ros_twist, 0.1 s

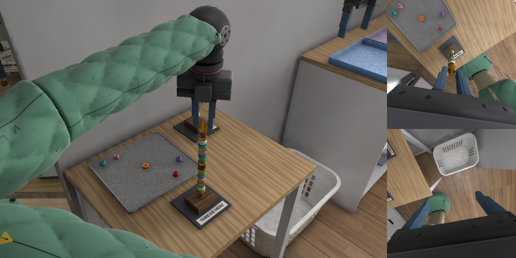R 594 -441 363, 0 0 -100, 0 -100 0, 110. L 576 143 280, 0 1 -100, -70 -72 0, 20. Base. Camera 106 528 712, 64 -49 -60, -60 -80 1

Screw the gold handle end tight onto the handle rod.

right_twist: {linear: {x: 0.000, y: 0.000, z: 0.000}, angular: {x: 0.00, y: 0.00, z: 0.00}}
right_gripper: {position: 0.110}
left_twist: {linear: {x: 0.004, y: -0.004, z: -0.003}, angular: {x: 0.00, y: 0.00, z: 0.00}}
left_gripper: {position: 0.017}
cmd_vel: {linear: {x: 0.000, y: 0.000}, angular: {z: 0.00}}
